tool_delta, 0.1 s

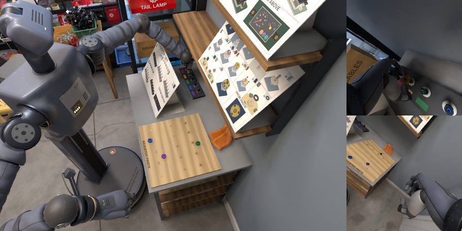R -177 730 165, 0 100 1, 93 0 38, 11, tips 17 28 107, 17 66 108, 6 43 74, -10 40 66, -21 39 60. L 109 1014 1118, 0 100 0, -26 0 -97, 21, tips 17 -22 106, 17 -72 108, 6 -44 74, -10 -40 66, -21 -39 59. Base. Camera 1082, -1 81 58, 100 1 0

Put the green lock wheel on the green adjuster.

R500500500500500500501t500500500i500500500m500500499r500500500l500500499 L511498480502501505501t500500501i500500500m500500500r500500500l500500500 B500500500
